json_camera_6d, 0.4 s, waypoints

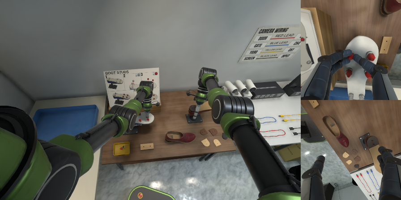R 292 51 903, 0 61 80, 28 -76 58, 126, tips 0 -75 146, 12 74 147, -12 74 147. L -22 96 1030, 0 54 84, 1 84 -54, 3, tips 0 13 144, 12 -6 144, -12 -8 144. Base. Camera 1841, 0 -60 -80
{"right": {"position": [0.292, 0.051, 0.903], "rotation": [-0.959, -0.225, 0.172, 0.283, -0.764, 0.580], "gripper": 0.126, "thumb": [0.000, -0.075, 0.146], "index": [0.012, 0.074, 0.147], "middle": [-0.012, 0.074, 0.147]}, "left": {"position": [-0.022, 0.096, 1.030], "rotation": [1.000, -0.014, 0.005, 0.015, 0.844, -0.536], "gripper": 0.003, "thumb": [0.000, 0.013, 0.144], "index": [0.012, -0.006, 0.144], "middle": [-0.012, -0.008, 0.144]}, "base": [0.000, 0.000, 0.000]}

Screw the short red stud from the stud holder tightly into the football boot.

{"right": {"position": [0.292, 0.051, 0.904], "rotation": [-0.959, -0.224, 0.172, 0.283, -0.763, 0.581], "gripper": 0.126, "thumb": [0.000, -0.075, 0.146], "index": [0.012, 0.074, 0.147], "middle": [-0.012, 0.074, 0.147]}, "left": {"position": [-0.022, 0.094, 1.031], "rotation": [0.454, 0.710, -0.539, -0.889, 0.403, -0.218], "gripper": 0.000, "thumb": [0.000, -0.006, 0.135], "index": [0.012, 0.001, 0.140], "middle": [-0.012, 0.003, 0.139]}, "base": [0.000, 0.000, 0.000]}
